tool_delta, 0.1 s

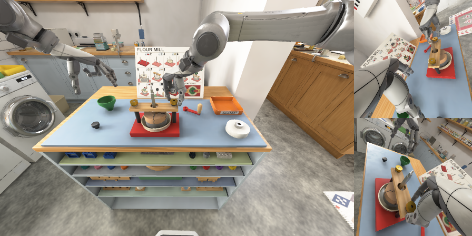R -12 235 396, 0 100 0, -73 0 68, 21, tips 14 24 134, 16 76 135, 7 47 71, -11 46 62. L -299 191 414, 0 100 1, -77 1 -63, 104, tips 9 10 133, 25 -112 135, 7 -113 135, -11 -43 71. Camera 383, 0 63 77, 100 0 0

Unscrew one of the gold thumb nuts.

R500500500500500500501t500499500i500501500m500499508r500499506 L500500500500500500499t500500500m500500500r499500500
